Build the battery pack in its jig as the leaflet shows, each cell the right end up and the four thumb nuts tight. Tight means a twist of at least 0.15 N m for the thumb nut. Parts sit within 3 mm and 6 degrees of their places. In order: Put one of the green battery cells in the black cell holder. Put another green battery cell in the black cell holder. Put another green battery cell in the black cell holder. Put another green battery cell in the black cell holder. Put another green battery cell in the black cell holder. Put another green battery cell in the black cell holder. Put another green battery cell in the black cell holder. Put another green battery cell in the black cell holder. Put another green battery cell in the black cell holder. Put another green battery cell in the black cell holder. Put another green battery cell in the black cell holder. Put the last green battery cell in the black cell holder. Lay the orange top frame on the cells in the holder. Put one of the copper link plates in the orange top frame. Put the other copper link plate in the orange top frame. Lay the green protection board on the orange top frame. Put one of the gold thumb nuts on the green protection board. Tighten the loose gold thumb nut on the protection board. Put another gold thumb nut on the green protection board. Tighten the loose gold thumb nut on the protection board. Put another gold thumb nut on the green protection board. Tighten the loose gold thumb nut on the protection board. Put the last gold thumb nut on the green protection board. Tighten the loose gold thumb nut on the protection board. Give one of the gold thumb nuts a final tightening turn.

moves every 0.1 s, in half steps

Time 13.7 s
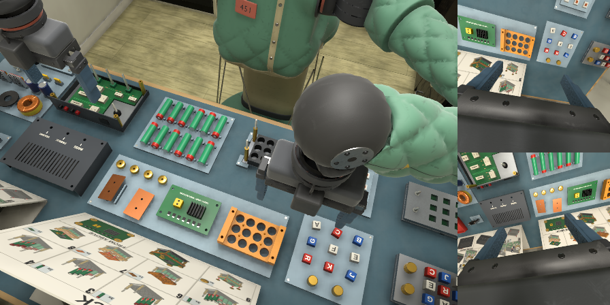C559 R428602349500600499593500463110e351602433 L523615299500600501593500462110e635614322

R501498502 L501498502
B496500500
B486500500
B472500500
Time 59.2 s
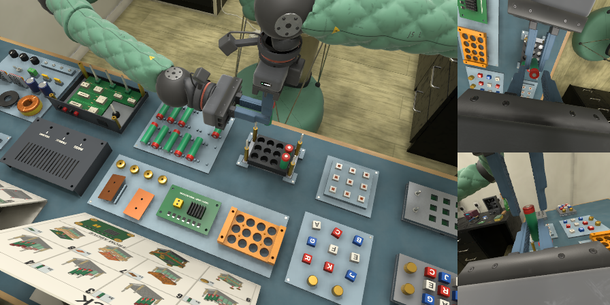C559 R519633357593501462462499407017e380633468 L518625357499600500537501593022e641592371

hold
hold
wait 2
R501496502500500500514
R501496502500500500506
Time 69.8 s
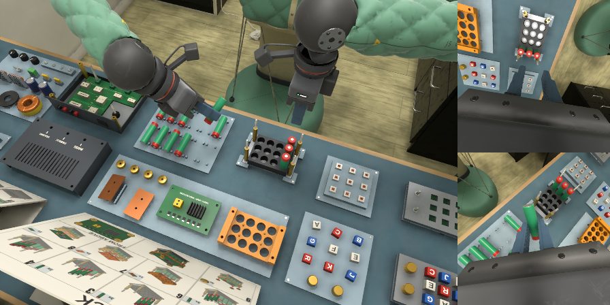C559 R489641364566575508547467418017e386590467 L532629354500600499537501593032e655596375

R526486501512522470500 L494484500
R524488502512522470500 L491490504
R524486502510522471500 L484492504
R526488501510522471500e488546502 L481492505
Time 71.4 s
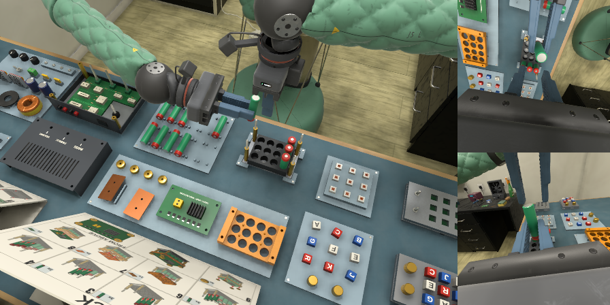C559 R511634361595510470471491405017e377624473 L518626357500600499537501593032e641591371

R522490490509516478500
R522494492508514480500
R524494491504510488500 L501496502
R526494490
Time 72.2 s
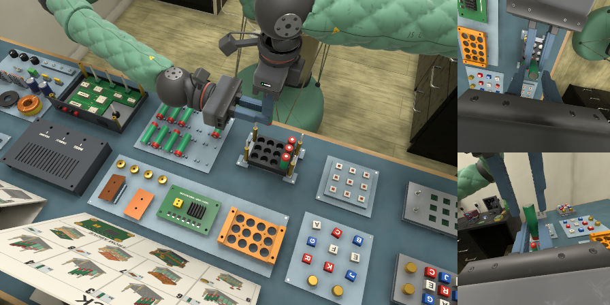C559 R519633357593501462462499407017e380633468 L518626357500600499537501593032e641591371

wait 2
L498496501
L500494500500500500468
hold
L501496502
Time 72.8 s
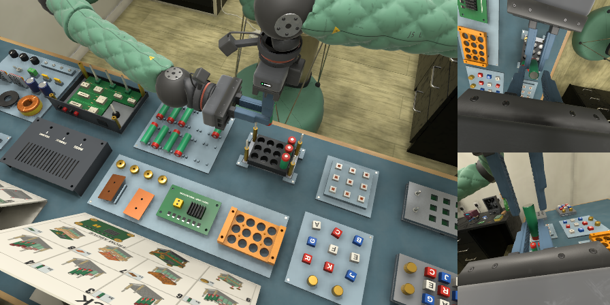C559 R518633357593501462463498407017e380633468 L518625356500600500537501593026e641591371

hold
hold
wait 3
R501498504500500500514
R501498504500500500506
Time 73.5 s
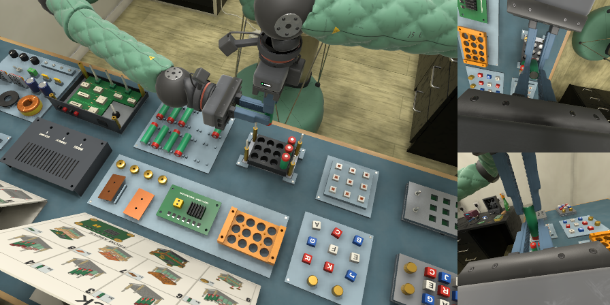C559 R518633357593501462462499407017e380633468 L518625356500600500537500593017e641591371

hold
R501496502
hold
hold
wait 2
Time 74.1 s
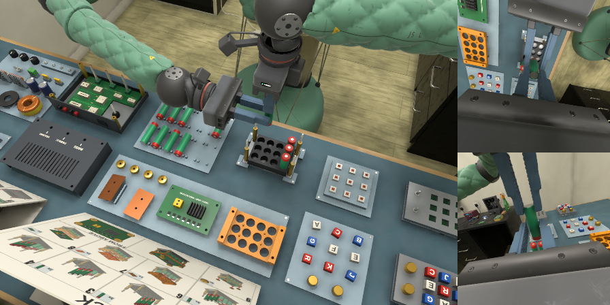C559 R519633357593501462462499407023e380633468 L518625356500600500537501593017e641591371

R489498506
R481498511
R471498515 L501496502
R468498516498498501500 L500496500
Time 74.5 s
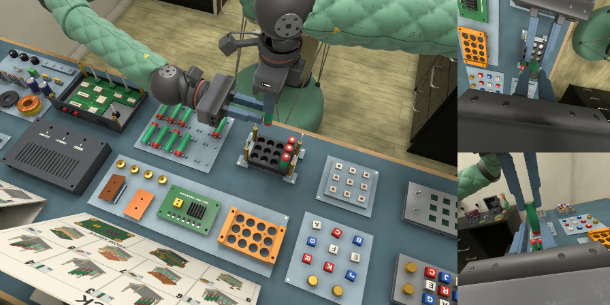C559 R514634359593501462463499407023e378633471 L518625356500600500537501593017e641591371

R468498516496494508500 L501496497
R472498517495488515500 L503498497
R477500517492484520500 L507498495
R482504515491484522500 L507498495
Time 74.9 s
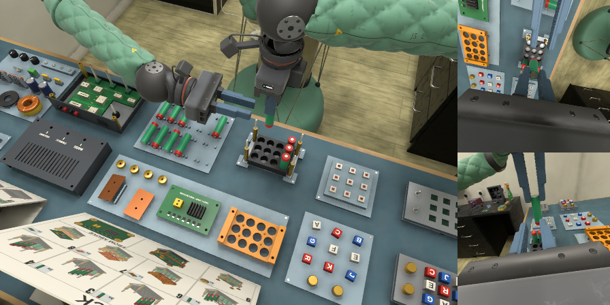C559 R508634362595509470471491405023e376628475 L519625355500600499537501593017e642592371

R484504514489482523500e504452492 L507498495
R486502514489482523500 L507498495
R486504514490482525500 L507498495
R487510516491482527500 L506500493
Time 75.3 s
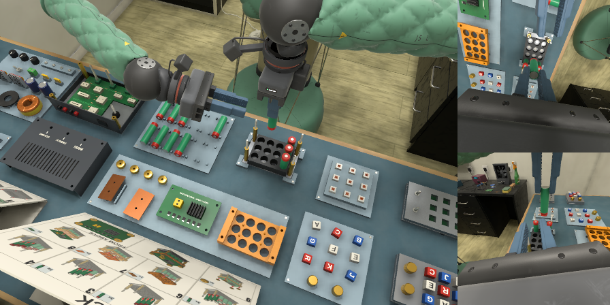C559 R505636364595524481486480403023e376617475 L520626354500600500537501593017e643591371

R486504514489480528500 L507496491
R486504514489480528500 L508496493
R487504516489478528500 L509496495
R487506516489478528500 L509496495
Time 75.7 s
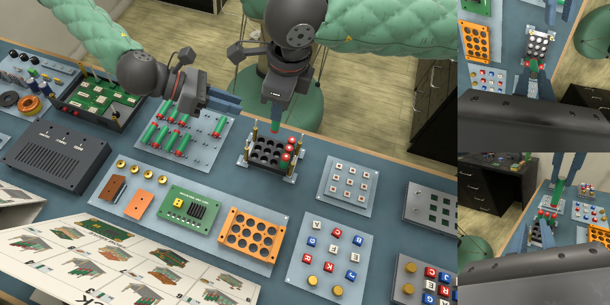C559 R502637367591541492505471404023e377608473 L521626352500600500537501593017e644591372

R487508516487478528500 L508498493
R486508514488478530500 L507500491
R486508514490478529500 L508498493
R486504514488478530500e525460480 L508498493
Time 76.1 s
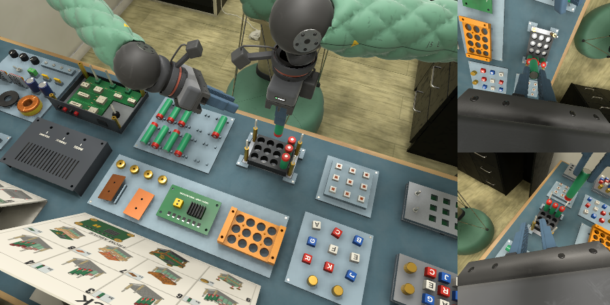C559 R499639369581558502526466410023e380599471 L523626350500600500537501593017e645592372

R486508514488478530500 L506498493
R486506514488478530500 L507500495
R487506511488478530500 L505496496
R487510511488478530500 L505500496
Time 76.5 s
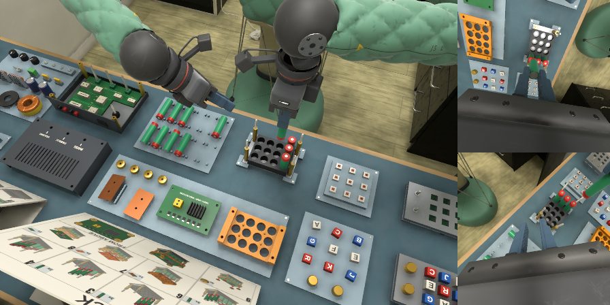C559 R496641371566575508548466419023e384590469 L524627348499600500537501593017e646594372

R488512509487478528500e528466477 L504500494
R488514509489478528500
R491516510490478529500 L502500499
R489522511489480528500 L502500499
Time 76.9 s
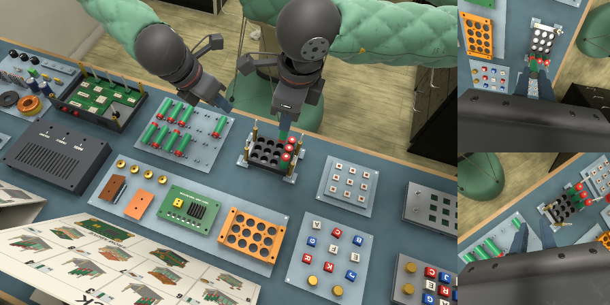C559 R494645373548587510566471431023e389582466 L525627347500600500537501593017e646594372

R490522508487480528500 L500504500
R490526508487480528500 L499508503
R490524508489480528500 L497516503e494508496
R490526508490480525500 L497520503
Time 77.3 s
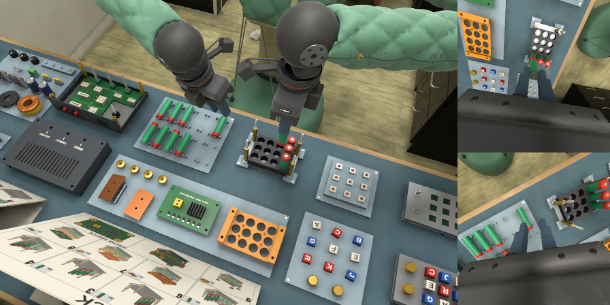C559 R492651374529595508580480443023e393576464 L525630347499600499537501593017e647595372

R492526507490482525500 L497522503
R492526507490482525500e526482479 L498526505
R491526505489482523500 L498530505
R491526505491484521500 L496530506
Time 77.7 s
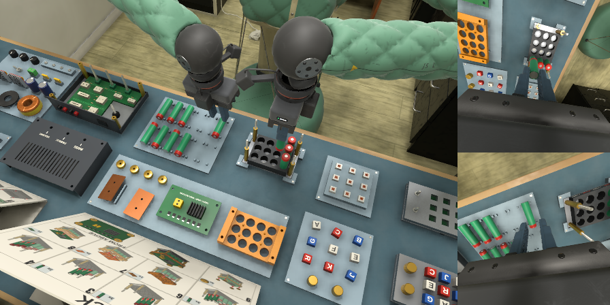C559 R491657374512599503589491455023e398571461 L525637347500600500537501593017e647597372

R491526505491486521500 L497530503
R493522505492486518500 L496530501
R496522501494490513500 L497530503
R499522503e510510481 L495528504
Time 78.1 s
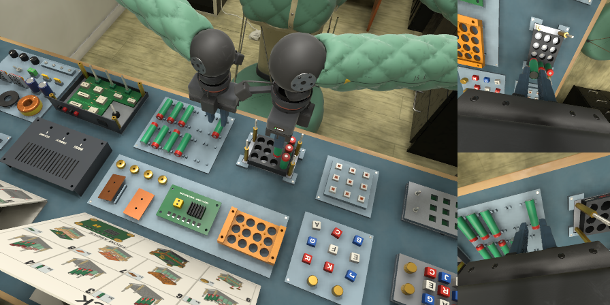C559 R489662375501600499593499463023e401569459 L524644347500600500537501593017e647601371

R499522503 L495528504
R500520504 L496526506
R499520503 L498524505
R499516503 L499518503
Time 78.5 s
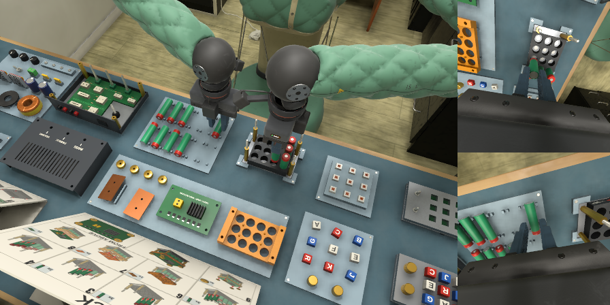C559 R489667375501600499593499463023e402571457 L523650347500600500537501593017e647604371

R499516503 L499514503
R500514504 L499510503
R499512503 L499506503
R501508502 L499504503
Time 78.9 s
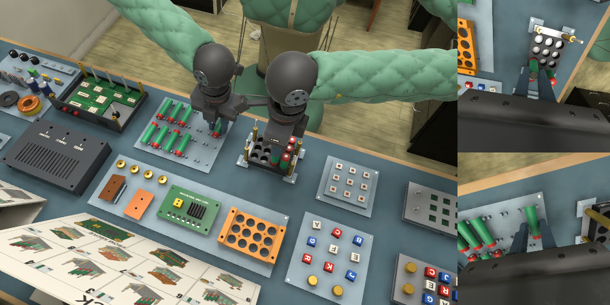C559 R489671375501600499593499463023e401573456 L523652347500600499537501593017e647605371

R500504500
Re505506492 L499498503
R499496503 Le493500498
hold
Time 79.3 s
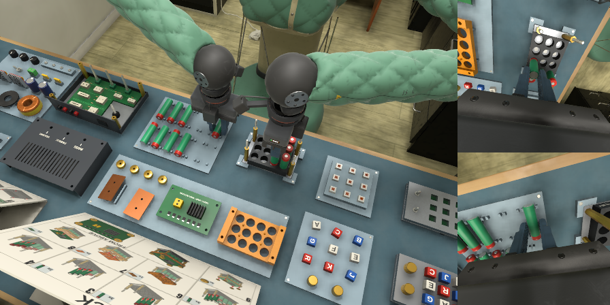C559 R490671375501600499593499463023e402572456 L523653347499600500537501593017e647605371

hold
hold
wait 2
R498498501
hold
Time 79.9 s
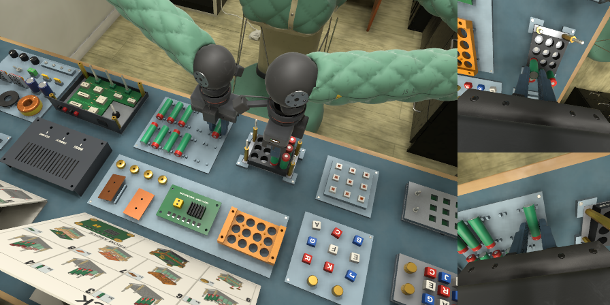C559 R489671375501600499593499463023e402573456 L523653347499600500537501593017e647605371

hold
R501498502
hold
hold
R500496504
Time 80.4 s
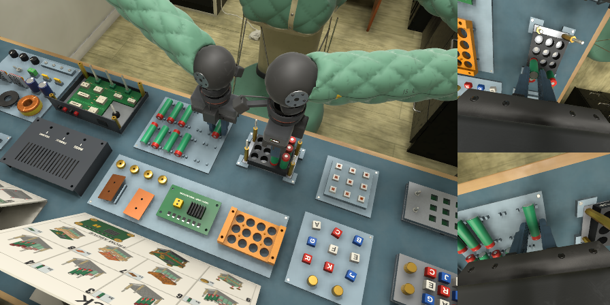C559 R490671375501600499593499463023e402573456 L523653347499600500537501593017e647604371

L499498503
R501498504
L499500503
R501498502 L499500503
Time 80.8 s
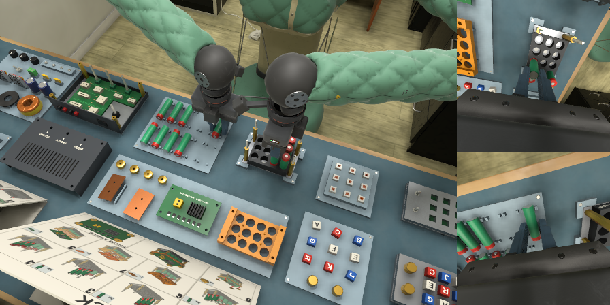C559 R490671375501600499593499463023e402573456 L523653347499600500537501593017e647605371

L499502503
L499504503
L499506503
L499508503
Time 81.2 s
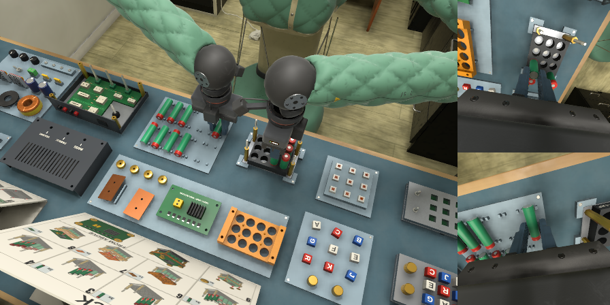C559 R490671375501600499593499463023e402573456 L523655348500600500537500593017e647605371

L499506503
L499506503
L499504503
L501504502
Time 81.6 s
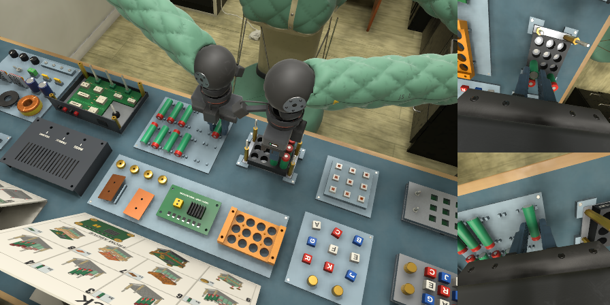C559 R490671375501600499593499463023e402573456 L523656348500600500537501593017e647606370

hold
hold
hold
R499496503500500500477 L499498503500500500514
L499498503500500500507
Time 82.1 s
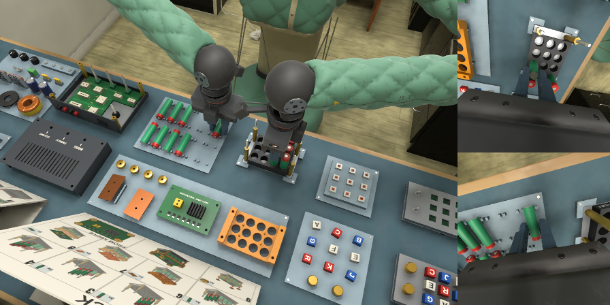C559 R490671375501600499593499463023e402573456 L523657347499600500537500593017e647607371

hold
R501498502
hold
hold
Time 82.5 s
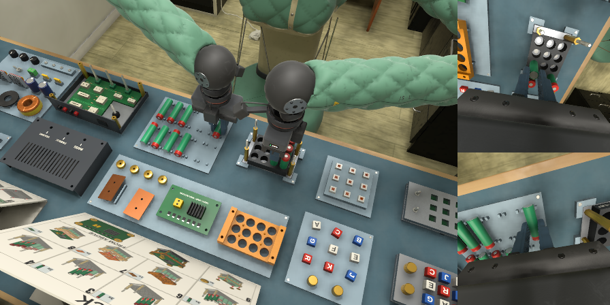C559 R490671375501600499593499463017e402573456 L523657347499600500537500593023e647607371

hold
L499496503
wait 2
R499486503 L499490503
R499472503 L499482503
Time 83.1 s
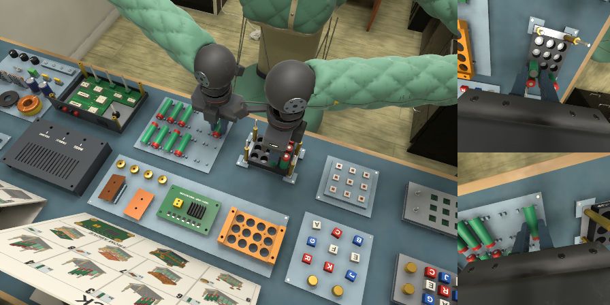C559 R490670375501600499593499463017e402573456 L523656347499600500537500593024e647607371

R499460503 L499474503
R499456503501502497500e501490502 L501470502
R501456502504506492500 L501466502
R503458503505512485500 L499466503
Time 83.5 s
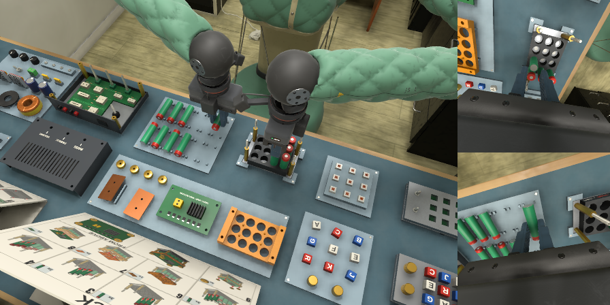C559 R490661375504600501592496460017e401569459 L524650347499600500537500593024e647604371

R505462502508514480500 L499466503
R508460499509516478500 L500466504500500500508
R509458496511516477500 L500466506
R509458496511518477500 L502468506
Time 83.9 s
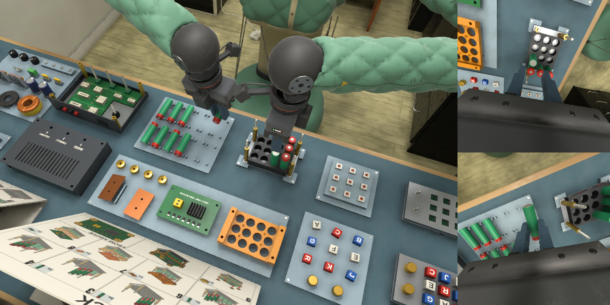C559 R492654374520598506585486450017e397573461 L524644348499600500537500593032e647602371

R509460496510518475500e484526504 L501466504
R511462496510518475500 L500464506
R511462496510520475500 L501464508e491484499
R511464496511522472500 L502464510
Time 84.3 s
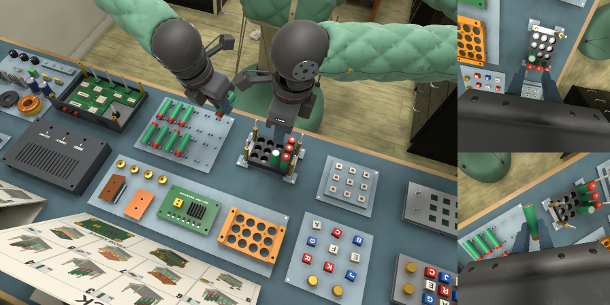C559 R494646373538592509573476436017e393576464 L524637349499600500537500593032e647599372

R509470496511520472500 L501466508
R511476496511520472500 L501468508
R512480491510522471500 L502468506
R514486493510522471500 L503472507
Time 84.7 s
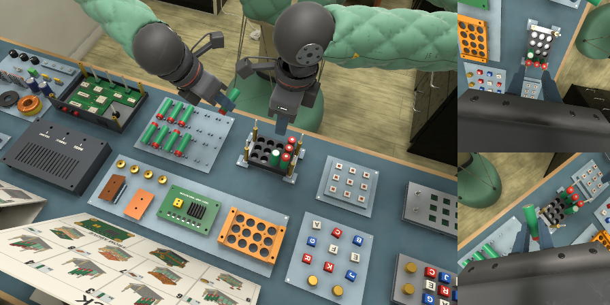C559 R497642371557581509557468424017e389583466 L525631350499600500537501593032e647596372

R514488493512522470500 L501476508
R514486493512522470500 L501480508
R514488493512522470500 L498486507
R514488493510522471500e486550503 L496490508
